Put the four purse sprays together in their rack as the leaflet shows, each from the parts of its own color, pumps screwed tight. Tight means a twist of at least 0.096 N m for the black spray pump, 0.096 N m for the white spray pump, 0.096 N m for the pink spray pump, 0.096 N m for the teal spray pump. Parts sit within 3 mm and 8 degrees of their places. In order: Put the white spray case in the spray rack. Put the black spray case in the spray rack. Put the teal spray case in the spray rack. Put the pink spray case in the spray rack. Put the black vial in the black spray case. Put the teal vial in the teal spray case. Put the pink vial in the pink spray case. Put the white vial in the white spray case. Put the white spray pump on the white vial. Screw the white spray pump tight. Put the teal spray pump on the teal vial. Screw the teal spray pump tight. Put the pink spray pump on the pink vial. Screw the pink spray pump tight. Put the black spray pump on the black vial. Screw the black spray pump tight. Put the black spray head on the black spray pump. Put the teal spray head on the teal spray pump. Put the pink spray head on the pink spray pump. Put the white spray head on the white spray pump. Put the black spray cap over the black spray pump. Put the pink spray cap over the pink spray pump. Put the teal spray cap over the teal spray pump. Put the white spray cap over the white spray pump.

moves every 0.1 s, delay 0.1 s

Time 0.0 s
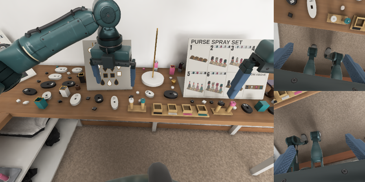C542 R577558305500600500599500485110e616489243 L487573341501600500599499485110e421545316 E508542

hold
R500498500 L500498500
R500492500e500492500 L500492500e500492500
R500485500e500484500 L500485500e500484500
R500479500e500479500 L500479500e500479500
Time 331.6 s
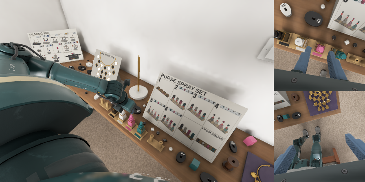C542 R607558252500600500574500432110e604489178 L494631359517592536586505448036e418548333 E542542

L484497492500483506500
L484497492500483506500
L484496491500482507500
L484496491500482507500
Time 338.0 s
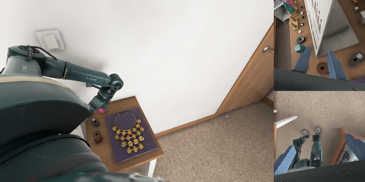C542 R607558252500600500574500432110e604489178 L445628346437567461502551586036e424551337 E542542

L487502502500483506500
L487503502500482506500
L488503502500483505500
L492501501501490503500
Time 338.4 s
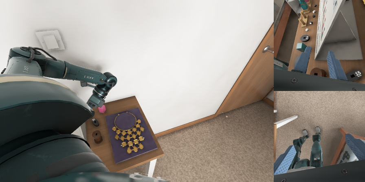C542 R607558252500600500574500432110e604489178 L439629347443562447477551583036e424552337 E542542

hold
hold
hold
L494508494
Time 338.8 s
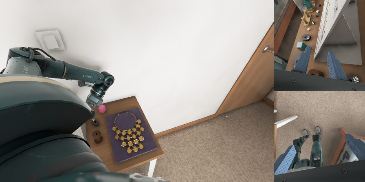C542 R607558252500600500574500432110e604489178 L438630347445562444472549582036e424552337 E542542

L487516487499500500500
L484518485
L485517486
L491510491
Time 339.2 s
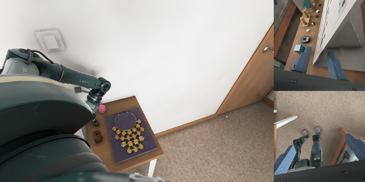C542 R607558252500600500574500432110e604489178 L433636342444561443472550582036e422553335 E542542

hold
hold
L500500500500501500464
hold
L500500500500500500500
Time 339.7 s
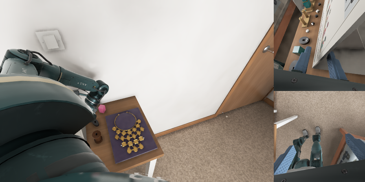C542 R607558252500600500574500432110e604489178 L431638341444561444472550582036e421553335 E542542

hold
hold
hold
hold
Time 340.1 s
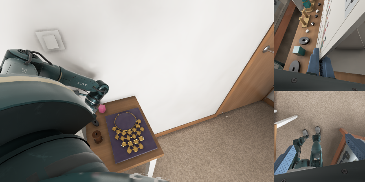C542 R607558252500600500574500432110e604489178 L431638341444561444472550582003e421553335 E542542

hold
L502500495
L503500490500501500500
L503499487500501500500
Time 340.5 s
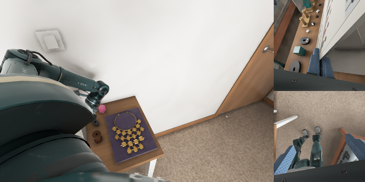C542 R607558252500600500574500432110e604489178 L432638339444561444473550582003e421553335 E542542

L502499487
L503500487500500499500
L503500487500501500500
L504500487
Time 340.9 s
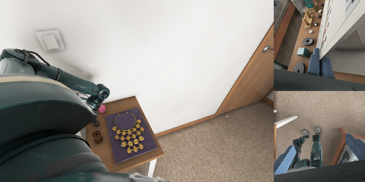C542 R607558252500600500574500432110e604489178 L433637334442561445474550583003e419552334 E542542

L503500488500500499500
L502501492
L501501497500499499527
hold
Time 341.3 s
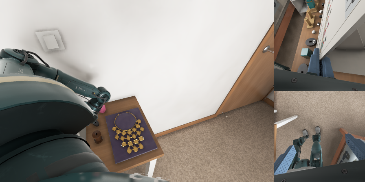C542 R607558252500600500574500432110e604489178 L434638330442561446475550583003e419552333 E542542

hold
hold
L500500500500500500500
hold
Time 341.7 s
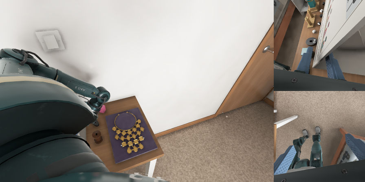C542 R607558252500600500574500432110e604489178 L434638329443561446475550583030e419552333 E542542

L501498501
L507492507
L514486514
L518483517
L516483515
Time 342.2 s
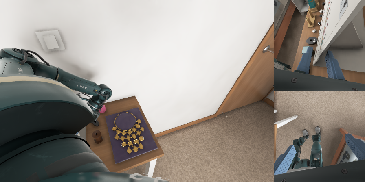C542 R607558252500600500574500432110e604489178 L437634333443561446475550583030e420552334 E542542

L509490509
L503497503e505498504
hold
hold
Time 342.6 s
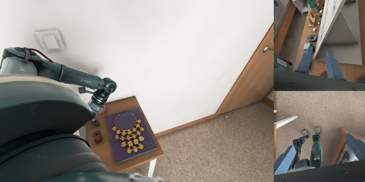C542 R607558252500600500574500432110e604489178 L441630337443561445475550583030e422551335 E542542

hold
L497506517502505498496
L494513535504509495500
L493517545504511493500
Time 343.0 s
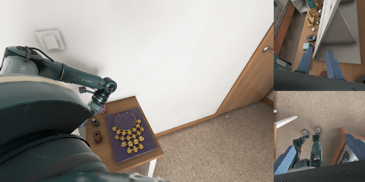C542 R607558252500600500574500432110e604489178 L441631340442562448478549584028e423551336 E542542

L491518548505513492500
L486518548506514492500
L481516546506514491500
L472512537507514490500
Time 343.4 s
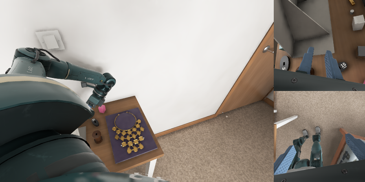C542 R607558252500600500574500432110e604489178 L437638359441572463499545589026e426553338 E542542

L464508524507513490500
L459504509506513489500
L459501497506513489500
L461501491506512489500
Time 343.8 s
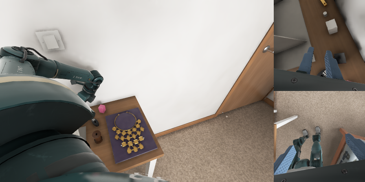C542 R607558252500600500574500432110e604489178 L420642371449584484526533591026e414547330 E542542

L463503489506512489500
L465506490506512488500
L465509493505512488500
L467512497504511488500e487491482
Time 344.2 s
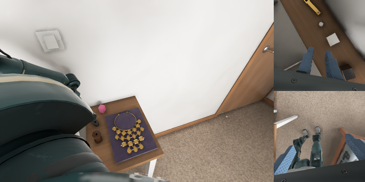C542 R607558252500600500574500432110e604489178 L404644367463593500547519586026e403538318 E542542

L469515500504511488500
L471518503505512488500
L473517505505511490500
L484510506503507494500
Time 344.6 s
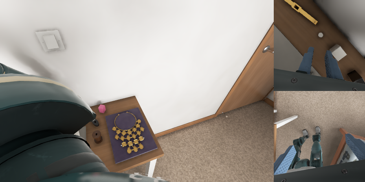C542 R607558252500600500574500432110e604489178 L392650367479597510562506579026e401537315 E542542

hold
hold
hold
hold
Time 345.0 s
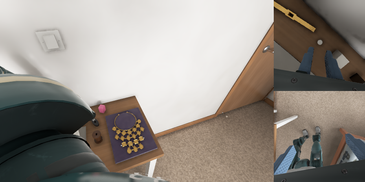C542 R607558252500600500574500432110e604489178 L388653368484598514567500575026e401539316 E542542

hold
L498511502500499500504
L495522505499499499500
L494526507499499498500
